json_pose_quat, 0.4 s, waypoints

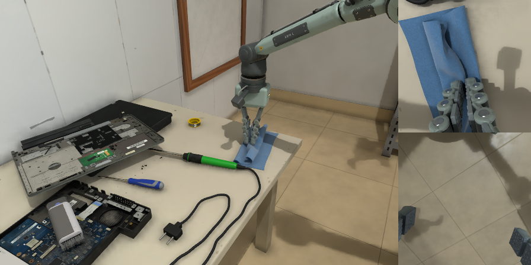R 548 90 189, 0 0 -100, 0 100 0, 116. L 515 665 32, 0 0 -100, 54 84 0, 5. Camera -154 906 465, 85 -12 -50, -17 -98 -5
{"right": {"position": [0.548, 0.090, 0.189], "rotation": [0.000, 0.000, 1.000, 0.000], "gripper": 0.116}, "left": {"position": [0.515, 0.665, 0.032], "rotation": [0.001, 0.283, 0.959, 0.000], "gripper": 0.005}}

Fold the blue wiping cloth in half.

{"left": {"position": [0.515, 0.666, 0.018], "gripper": 0.008}}
